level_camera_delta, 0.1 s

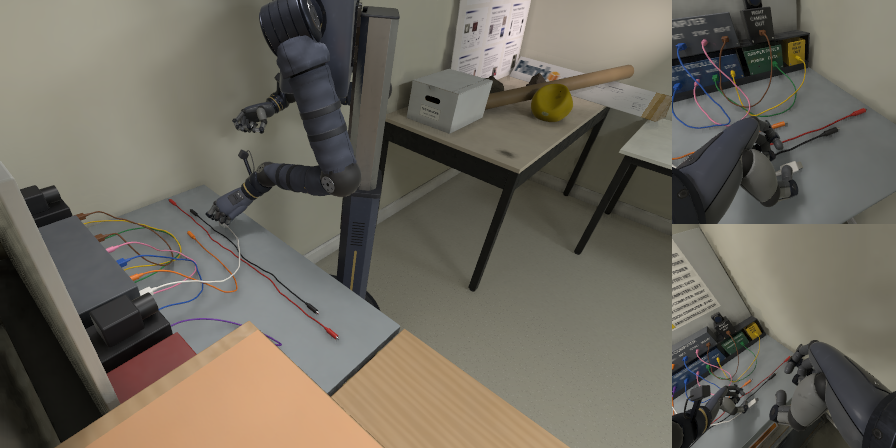R -260 564 1257, -11 53 -84, -99 0 13, 15, tips 17 25 106, 18 68 107, 6 44 74, -10 40 66, -21 39 59. L -312 745 1035, -34 87 36, 73 1 68, 15, tips 18 -26 107, 17 -68 108, 6 -44 74, -10 -40 66, -22 -39 59. Base. Camera 786, 4 59 81, 100 -6 0

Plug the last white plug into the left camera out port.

R500500500500500500499t501500500m500500499r500500500l499500499 L500513502500500500501t500500500i500500500m501501500r500500500l500500500 B500500500
